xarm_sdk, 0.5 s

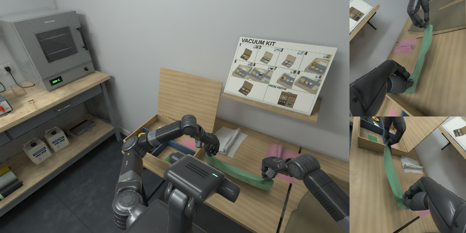R 522 -123 169, 0 0 -100, 66 75 0, 0, tips 15 39 125, 22 52 126, 4 51 126, -12 47 121, -28 49 110. L 509 139 167, -1 0 -100, -71 70 1, 0, tips 17 -43 125, 21 -57 125, 5 -50 127, -13 -47 122, -27 -49 109. Base. Camera -95 -133 903, 62 50 -60, 59 -81 -6
right.set_servo_cartesian([522.3, -123.3, 168.9, -180.0, -0.3, 138.8])
right.set_gripper_position(0)
right.move_thumb(15.1, 39.1, 125.3)
right.move_index(21.6, 51.8, 126.1)
right.move_middle(3.7, 50.6, 126.1)
right.move_ring(-12.3, 47.1, 121.5)
right.move_little(-28.0, 48.8, 109.6)
left.set_servo_cartesian([509.0, 139.4, 166.8, 179.6, -0.3, -134.8])
left.set_gripper_position(0)
left.move_thumb(17.1, -43.1, 124.6)
left.move_index(20.8, -56.9, 125.4)
left.move_middle(4.9, -49.8, 126.5)
left.move_ring(-12.7, -47.5, 122.1)
left.move_little(-27.2, -49.2, 109.3)
base.move(0.0, 0.0, 0.0)

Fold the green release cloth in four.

right.set_servo_cartesian([511.0, -125.4, 216.6, -179.6, -0.1, 136.4])
right.move_thumb(19.1, 73.7, 107.8)
right.move_index(18.8, 30.5, 116.0)
right.move_middle(4.8, 40.2, 121.0)
right.move_ring(-12.2, 47.2, 121.2)
right.move_little(-27.7, 49.2, 109.5)
left.set_servo_cartesian([505.8, 141.1, 214.0, 179.6, -0.2, -134.8])
left.move_thumb(17.9, -65.3, 115.3)
left.move_index(20.1, -46.6, 121.5)
left.move_middle(4.7, -41.4, 123.0)
left.move_little(-27.1, -49.2, 109.3)
base.move(0.0, 0.2, 0.0)
